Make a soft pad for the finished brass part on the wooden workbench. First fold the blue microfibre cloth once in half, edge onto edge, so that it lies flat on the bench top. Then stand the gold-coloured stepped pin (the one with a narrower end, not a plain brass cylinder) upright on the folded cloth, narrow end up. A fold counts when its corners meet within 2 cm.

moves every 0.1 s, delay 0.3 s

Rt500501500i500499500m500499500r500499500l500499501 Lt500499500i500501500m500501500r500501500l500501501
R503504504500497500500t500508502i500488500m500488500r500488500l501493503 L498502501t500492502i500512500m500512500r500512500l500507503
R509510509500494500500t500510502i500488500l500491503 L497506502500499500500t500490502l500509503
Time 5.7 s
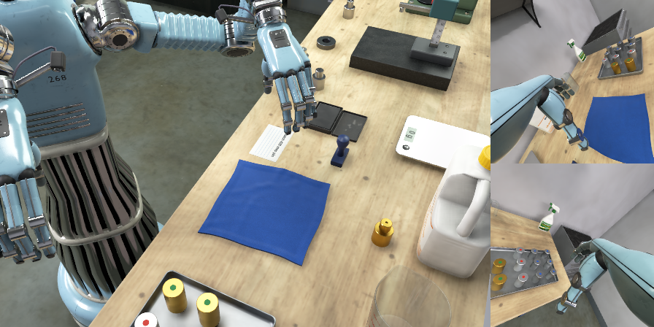C547 R427622341500600500533500406108t516523626i525655627m507655627r489656622l472656603e340596371 L515645425500600500468500595108t516477626i525345627m507345627r489344622l472344603e491653509

R516517515500489500500t500511500i500488500m500488500r500488500l500489501 L495510504500497500500t500489500i500512500m500512500r500512500l500512501
R522524521500485500500t500511499i500488500m500488500r500488500l500489499 L493514505500497500500t500489499i500512500m500512500r500512500l500511499
R524528524500483500500t500510499i500488500m500488500r500488500l500489499 L492516505500497500500t500489499i500512500m500512500r500512500l500511499
R525529525500482500500t500508499i500488500m500488500r500488500l500489500 L492517505500496500500i500512500m500512500r500512500l500511500
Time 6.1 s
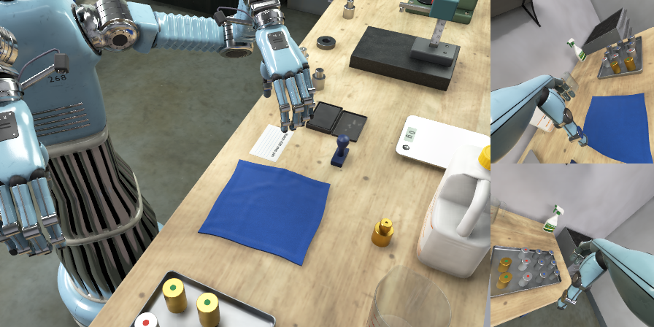C547 R430625343500600500539500408097t516531628i525644627m506644627r489645622l473647607e340597370 L514646426500600500466500594097t516469628i525356627m506356627r489355622l472353607e491654510

R526529525500482499500t500507499i500488500m500488500r500488500l500488500 L491517505500496500500t500493499i500512500m500512500r500512500l500512500
R526529525501482499500t500510500i500488500m500488500r500488500l500488500 L491517505500497500500t500491500i500512500m500512500r500512500l500512500
R525529525501482500500t500512500i500488500m500488500r500488500l500488500 L491517506500497500500t500488500i500512500m500512500r500512500l500512500
R525529524500482500500t500512500i500488500m500488500r500488500l500488500 L492517506500497500500t500488500i500512500m500512500r500512500l500511500
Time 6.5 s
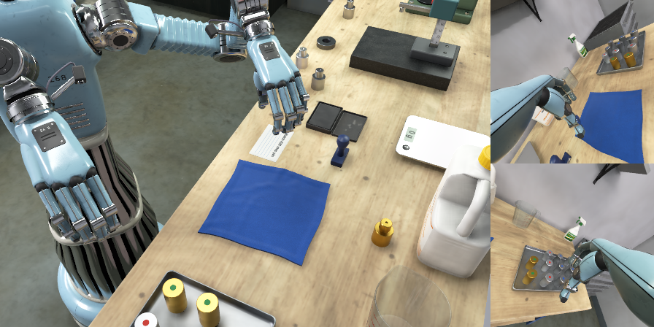C547 R441638354499600500562500421071t516542628i525629627m506629627r489630622l473632606e343604368 L511654428500600500461500592070t516457628i525371627m506371627r489370622l473368606e486660513

R526529525500482499500t500512499i500495500m500495500r500495500l500495500 L492517505500497500500t500488499i500505500m500505500r500505500l500505500
R526529525500482499500t500512499i500495500m500495500r500495500l500496500 L491517505500496500500t500488499i500505500m500505500r500505500l500504500
R526529524500482499500t500507499i500499500m500499500 L491517506501496500500t499500500i500501500m500501500
R526530524500482499500t500503500i500494499m500496499 L491517506501497501500t500497500i500506499m500505499
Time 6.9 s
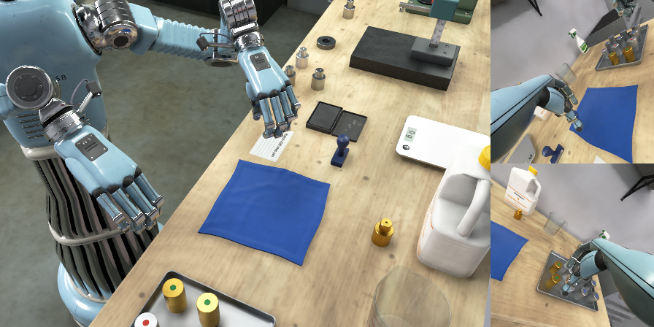C547 R452651365499600500581500441043t516555628i525614627m506614627r489614622l473616606e347612367 L507661431500600499456501590042t516444628i525386627m506386627r489386622l473383606e481667517

R526530525500482500500t500504500i500499500m500499500 L491518505500497501500t500496499i500501500m500501500
R526531525501482500500t500507500i500496500m500498500 L492519505500496500500t501492499i500504500m500502500
R524533523501484499500t500503499i500502500m500500501 L492522506500497500500t501486498i499507499m500504499
R522537520500487499500i500501500 L491527506500498500500t500499500i500499500m500499500e476505521
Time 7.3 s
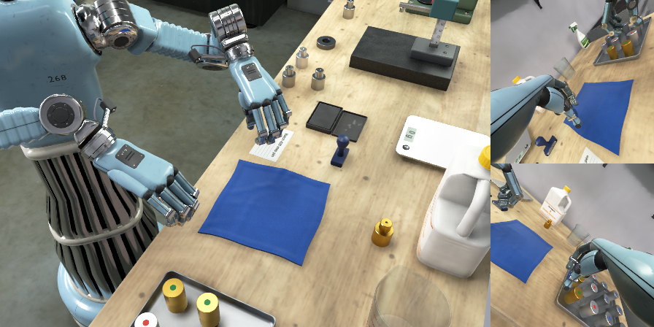C547 R464664376499600500594500466030t516564627i525610627m506611627r489612622l473614606e354621368 L503669433500600500451500587032t516438627i525390627m506390627r489388622l473386606e474672520

R518539517500490499500 L491532505500498500500e483470545
R514541514500493499500 L491536506m500497501e487456549
R510536509500496499500 L491534506e485476529
R506529505 L494527504e483499512
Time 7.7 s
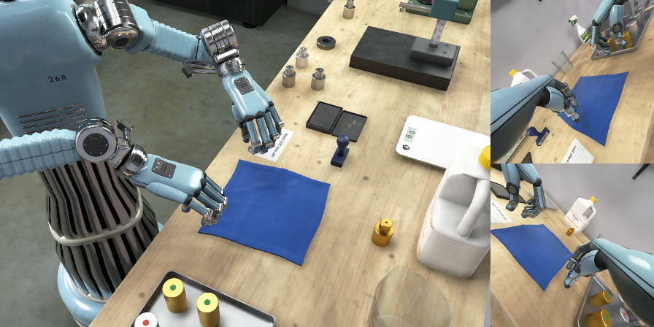C547 R474679387499600500599501489027t516567626i525610627m506611628r489611622l473614606e363629370 L500680435500600500447500585021t517429626i524393627m506391627r489389622l473386606e465677526

R502518502 L496517502e488506504
R500507501 L498507501e495503501
Le499500500
hold
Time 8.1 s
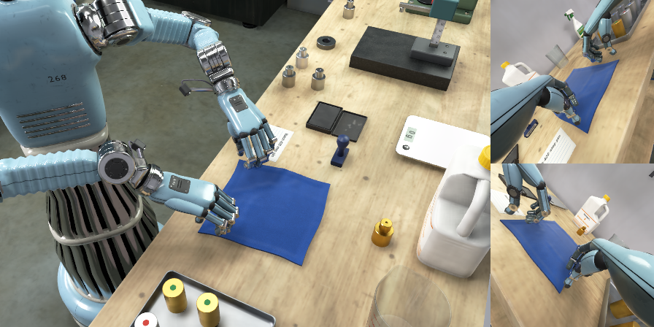C547 R478694391500600501600500494026t516568626i525610627m506611628r489611622l473614606e367639374 L497694437500600500447500585027t516433626i525390627m506389627r489389622l473386606e459666540

hold
R500504500 L500503501500499500500
R500510501499500500500 L500509502
R500514502 L500513502
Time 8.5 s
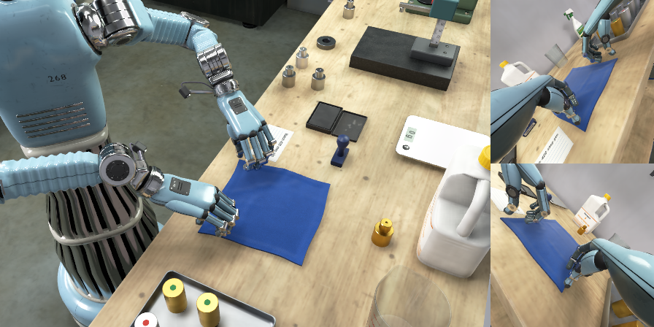C547 R478695391500600500600500494026t516568626i525610627m506611628r489611622l473614606e368640374 L497695437500600500447500585027t516433626i525390627m506389627r489389622l473386606e457667540

R500515502 L500513502
R499514500 L500512502
R499512500 L500510501
R498513500i500501501m500501500 L499509500
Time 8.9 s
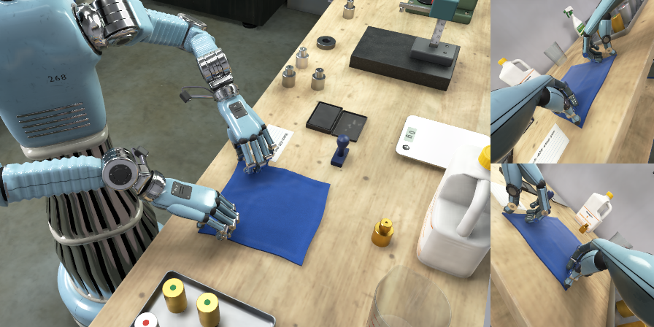C547 R478699391500600500600500494026t516568626i525610627m506611628r489611622l473614606e368642375 L497699438500600500446500584027t516433626i525390627m506389627r489389622l473386606e455669540

R498510499 L500507500
R499508499m500501501 L500505500i500499501
Rt500498500i500501501 L500504501
R499507499t500498501i500502502 L500503501
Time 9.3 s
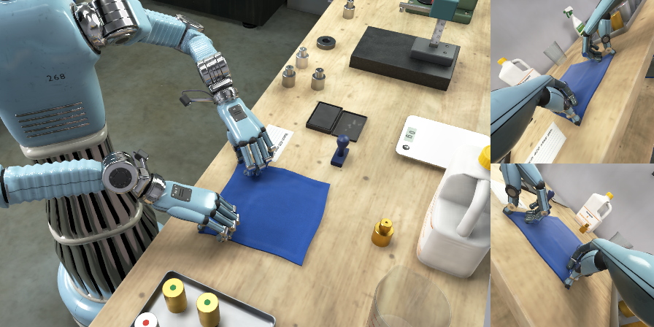C547 R479700391502600499600498494026t516568626i525610626m506610626r489611622l473614606e368644376 L497701438501600499446501584027t516433626i525390626m506389627r489389622l473386606e453670540

R499506499
Lm500501501
Rm500502501 Li500499502
hold
Ri501503502
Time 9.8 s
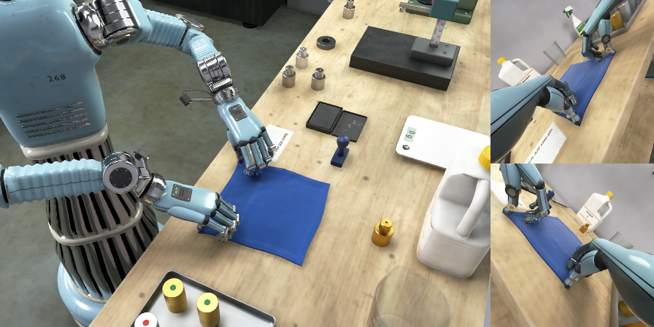C547 R479700391501600500600499494026t516568627i525610627m506610627r489611622l473614606e368644375 L497700438501600499446501584027t516433626i525389627m506389627r489389622l473386606e453670540

Ri501501501m500500501r500499500l500499500 Lt501500500i500501500m500502500r500501500l500501500
R499507500t500505501i500496501m500496501r500495500l500495500 L500504500t500495501i500505500m500505500r500505500l500505500
R499506500t500506499i500495500m500495500 Lt500494500
R499506501t500506499i500495500m500495500r500495500l500495500 L500503499i500505500m500505500r500505500l500505500
Ri500495500m500495500r500495500l500495500 Lt500497499i500505500m500505500r500505500l500505500
R499506501i500495500m500495500r500495500l500495500 L499503500i500505500m500505500r500505500l500505500
Ri500495500m500495500r500495500l500495500 L499503500i500505500m500505500r500505500l500505500
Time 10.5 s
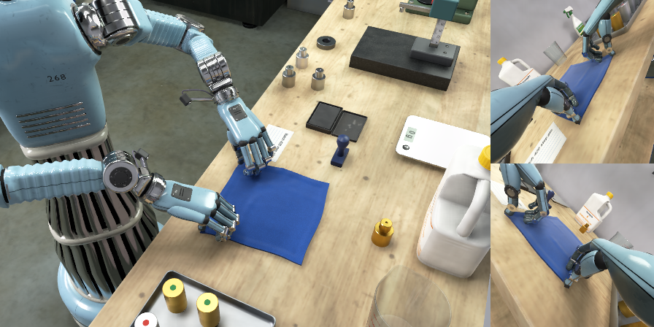C547 R479700391501600500600499494021t516571628i525608628m506608628r489608622l472610606e368644375 L497700438501600499446501584020t516429627i525392628m506392628r489392622l472390606e453670540

Rt500498500i500495500m500495500r500495500l500495500 L499503500i500505500m500505500r500505500l500505500
R499506500t500495501i500495500m500495500r500495500l500495500 L500503499t500497500i500505500m500505500r500505500l500505500
R499506500i500495501r500495500l500495500 Lt500495500i500505500m500505500r500505500l500505500
Ri500495501m500495501r500495500l500495500 Lt500496500i500505500m500505500r500505500l500505500
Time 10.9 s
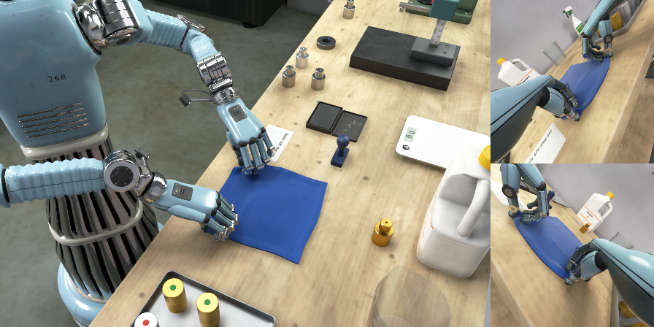C547 R479700392501600500600499494011t516575627i525602627m506602627r489602623l472605606e368644376 L496700437500600499446501584010t516424627i525398627m506398627r489398623l472396606e454670540

Rt500497501i500495500r500495500l500495500 L500504501t500500499i500505500m500505500r500505500l500505500
R498507499i500494500m500495500r500495500l500495500 Lt500497499i500505500m500505500r500505500l500505500
Ri500494500m500495500r500496500 L500503501m500500499r500504500
Rm500495500 Lt501489497i499504499m500502499r500501500l500501500
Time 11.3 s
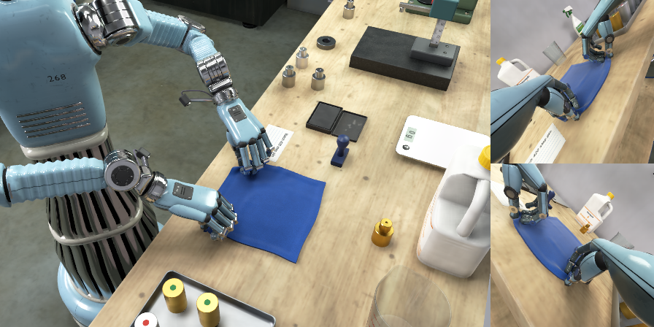C547 R479700392501600500600499494009t516572627i525597627m506598627r489595623l472598606e369644376 L496700437500600499446501584004t516423627i525403627m506402628r489405622l472402606e454670539

Rt500499500i499498500m500499500 Lt502481493i497509497m499506498
Rt501507498i498495499m500498499 Lt502477490i497512495m499508497
Rt502515495i497491497m499496498
Rt502520492i496488495m499494497 Lr500501500l500501500
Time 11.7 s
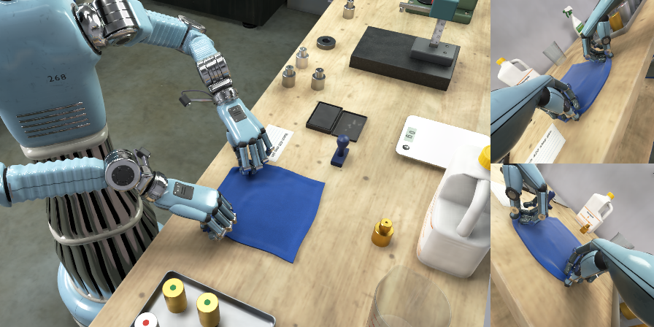C547 R479700392501600500600499494004t516571628i526591627m507593627r489590622l472593606e369644376 L496700437500600499446501584002t516422627i525404627m507402627r489409622l472406606e454670539

hold
Rt502516494m500496499
hold
Ri501487496
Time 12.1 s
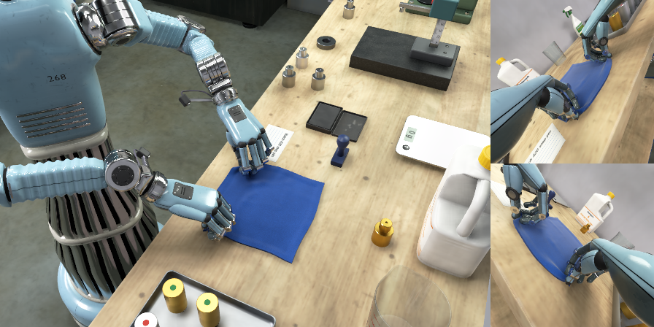C547 R479700393501600500600499494000t515576625i522590626m506590625r489590622l472593606e369644376 L496700437500600499446501584001t516421626i525405626m506402627r489409622l472407606e454670539

hold
hold
Ri494491497
hold
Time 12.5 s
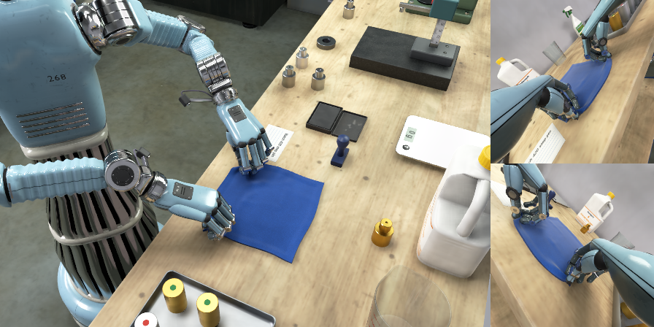C547 R479701392501600500600499494000t516577624i526589626m506591626r489590622l472593606e369644376 L496700437500600499446501584001t516421626i525405626m506402627r489410623l472407606e454670540

R498504499 L501501500
R498494498500500502500 L501492500501501500500
R498481498i497489496 L502478499502503501500
R498464499500501502500 L503463499503505501500
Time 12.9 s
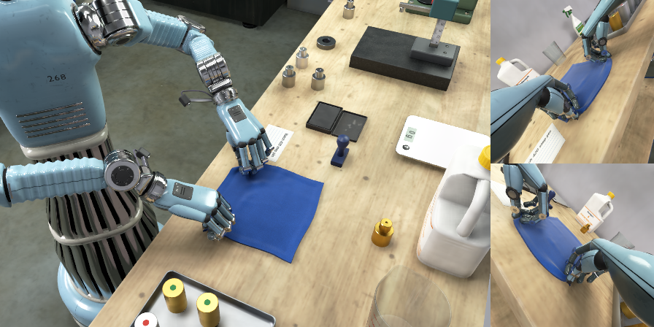C547 R479701393501600500600499494000t515578624i525590626m506591626r489590622l472593606e369644376 L496700437500600500446500584001t516421626i525405626m506402627r489410622l472407606e454670539

R496452500500501504500 L503452498503507501500
R496446501500500504500i496489496 L503447497503508502500
R496446501501500504500 L504446496504509502500
R495446500501501505500 L504445495504510501500
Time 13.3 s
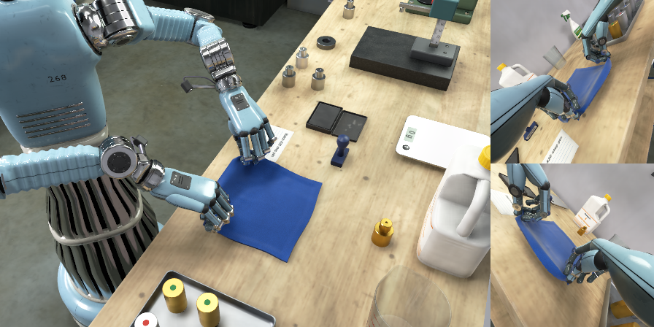C547 R478689392498600500600502493000t515578623i526590627m506591626r489590622l472593606e369638374 L497689437499600503451497587001t516421626i525405626m506402627r489410623l472407606e461664539

R495445500500501505500 L504445495504511501500
R495446501500501504500e502468504 L504446495504512501500
R495449500501501504500e502472505 L504449495504512501500
R496458500501501504500 L503459495503510501500
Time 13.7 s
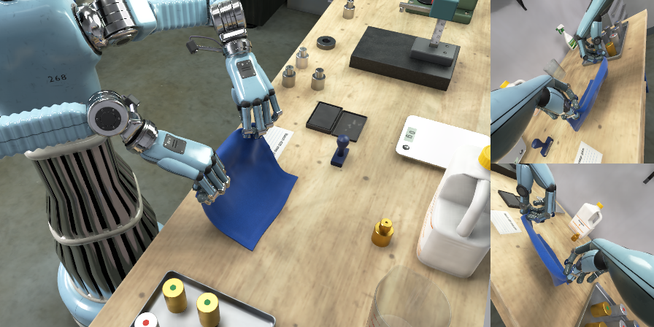C547 R476666393491600501599509492000t515579623i526589627m506592627r489590622l472593606e369621373 L499665435498600508464491593001t516421626i525405626m506402627r489410622l472407606e476648535

R497470500 L502470496502507501500
R498484500 L501484499501504500500
R498495499 L500495500
hold
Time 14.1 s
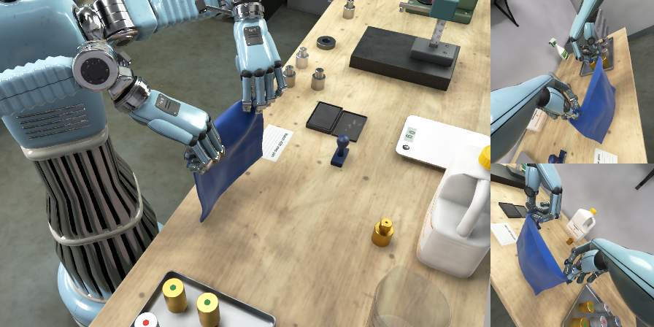C547 R474646393486599502599514491000t515579623i526590627m506592627r489590622l472593606e371608376 L501645433498599514480486597001t516421626i525405626m506402627r489410622l472407606e486635527

hold
hold
hold
hold
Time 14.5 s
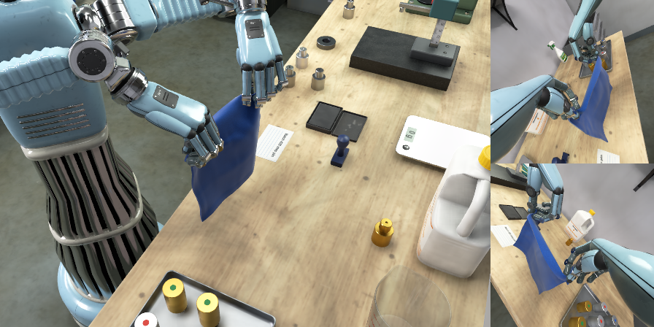C547 R474643393486599502599514491000t515579623i526590627m506592627r489590622l472593606e371605376 L501642433498599514482486597001t516421626i525405626m506402627r489410622l472407606e488633524

hold
hold
hold
hold
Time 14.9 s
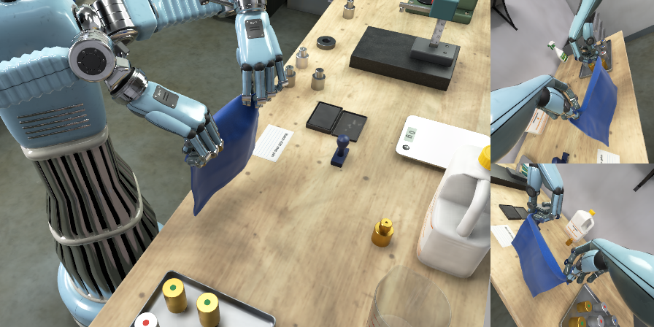C547 R474643393486599502599514491000t515579623i526590627m506592627r489590622l472593606e371605376 L501642433498599514482486597001t516421626i525405626m506402627r489410622l472407606e488633524

hold
hold
hold
hold
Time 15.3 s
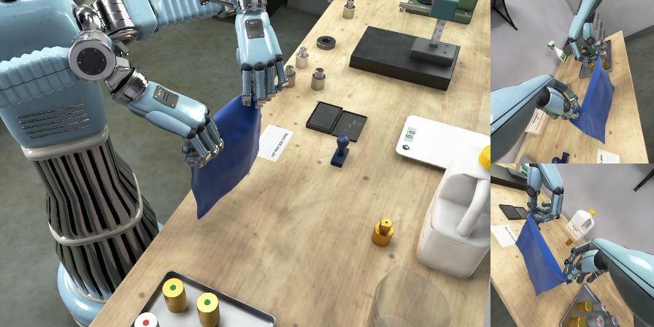C547 R474643393486599502599514491000t515579623i526590627m506592627r489590622l472593606e371605376 L501642433498599514482486597001t516421626i525405626m506402627r489410622l472407606e488633524

hold
hold
hold
hold
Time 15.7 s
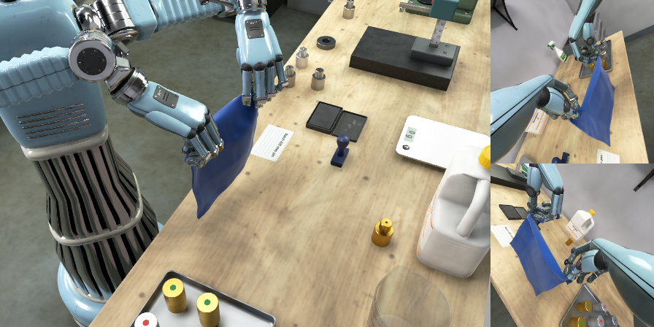C547 R474643393486599502599514491000t515579623i526590627m506592627r489590622l472593606e371605376 L501642433498599514482486597001t516421626i525405626m506402627r489410622l472407606e488633524

hold
hold
hold
hold
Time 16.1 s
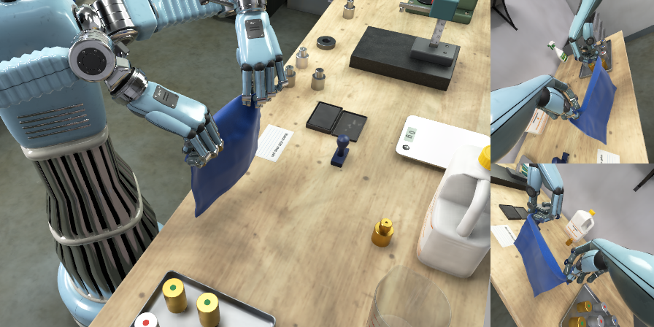C547 R474643393486599502599514491000t516579623i526590627m506592627r489590622l472593606e371605376 L501642433498599514482486597001t516421626i525405626m506402627r489410622l472407606e488633524

hold
hold
hold
hold
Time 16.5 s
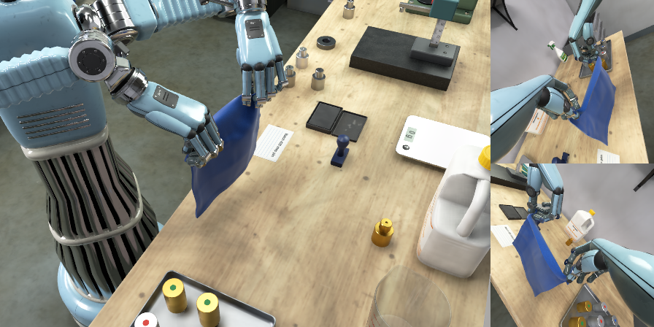C547 R474643393486599502599514491000t515579623i526590627m506592627r489590622l472593606e371605376 L501642433498599514482486597001t516421626i525405626m506402627r489410622l472407606e488633524

hold
hold
hold
hold
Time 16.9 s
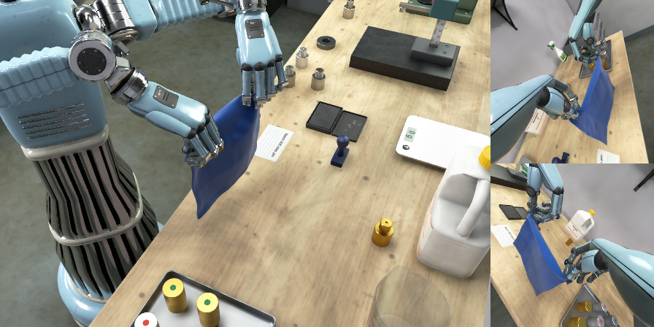C547 R474643393486599502599514491000t516579623i526590627m506592627r489590622l472593606e371605376 L501642433498599514482486597001t516421626i525405626m506402627r489410622l472407606e488633524

hold
hold
hold
hold
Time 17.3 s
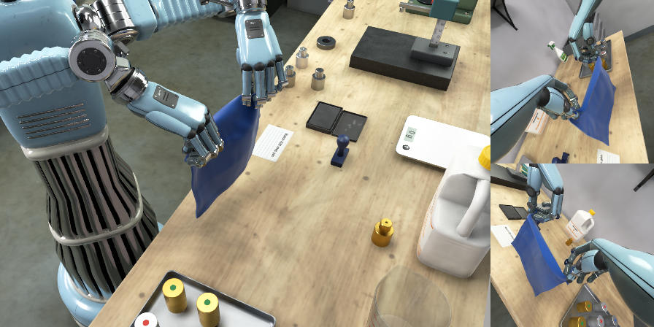C547 R474643393486599502599514491000t515579623i526590627m506592627r489590622l472593606e371605376 L501642433498599514482486597001t516421626i525405626m506402627r489410622l472407606e488633524

hold
hold
hold
hold
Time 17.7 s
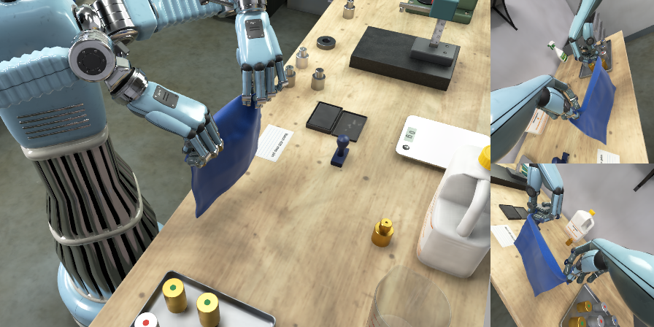C547 R474643393486599502599514491000t516579623i526590627m506592627r489590622l472593606e371605376 L501642433498599514482486597001t516421626i525405626m506402627r489410622l472407606e488633524

R501505498499503498500 L502506500498497500500
R503511497498507496500 L504513499495494499500
R505518496498509493500 L506520498493491498500
R508523495498510491500 L508525496491489498500
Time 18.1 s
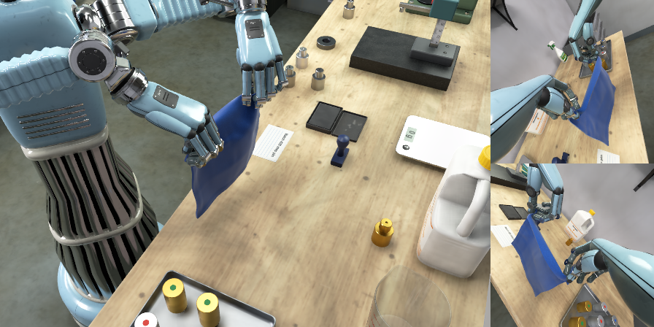C547 R474644393486599502599514490000t515579623i526590627m506592627r489590622l472593606e371605376 L501643433498599514481486597001t516421626i525405626m506402627r489410622l472407606e488633524

R513527491498508492500 L513529492492491498500m500509498
R518529488499505493500 L519530488494495498500
R522530485499502495500 L523531486495498498500
R523530485499500496500 L524530485496499498500e499511496
